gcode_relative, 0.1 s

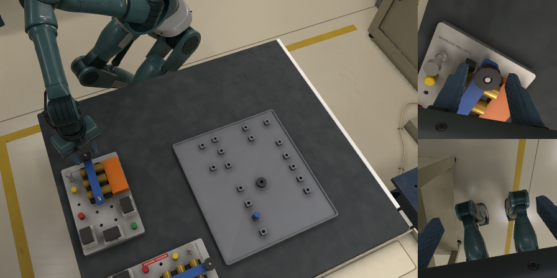R 416 -29 228, 0 0 -100, 0 -100 0, 110. L 430 460 75, 1 2 -100, -100 -2 -1, 45. Base. Camera 516 1039 1034, -35 -37 -86, -77 63 4

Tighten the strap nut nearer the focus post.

T2 G91 G1 X0.1 Y0.0 Z0.0 A-0.1 B0.1 C6.7 S45.0
